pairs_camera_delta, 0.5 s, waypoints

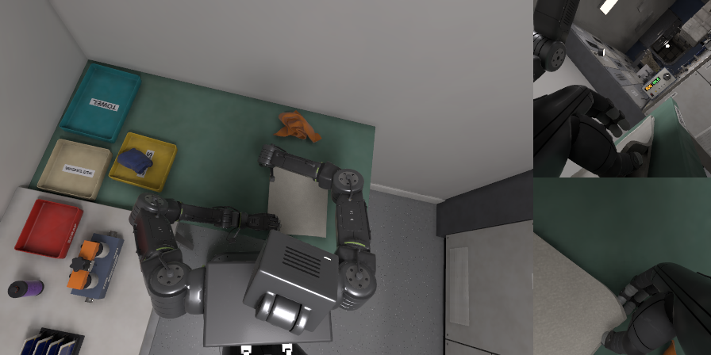R 36 -52 1263, 60 11 79, -79 -8 61, 29, tips 12 18 104, 18 59 105, 3 60 105, -10 58 102, -23 60 92. L 28 200 1183, 67 29 69, -74 15 65, 27, tips 12 -20 104, 17 -59 105, 4 -59 105, -10 -59 102, -23 -60 91. Base. Camera 1213, 11 -30 -95

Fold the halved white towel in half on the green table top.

R: position x=-8 y=+0 z=-9 grip=-3 thumb thumb_x=+1 thumb_y=+2 thumb_z=+0 index index_x=+0 index_y=+0 index_z=+0 middle middle_x=+0 middle_y=-1 middle_z=+0 ring ring_x=+0 ring_y=+1 ring_z=+0 little little_x=-1 little_y=+0 little_z=+1 | L: position x=-8 y=-3 z=-6 grip=-1 thumb thumb_x=+0 thumb_y=+0 thumb_z=+0 index index_x=+0 index_y=+0 index_z=+0 middle middle_x=+0 middle_y=+0 middle_z=+0 ring ring_x=+0 ring_y=-1 ring_z=+0 little little_x=+0 little_y=+0 little_z=+0 | base forward=+0 left=+0 turn_left=+0.0
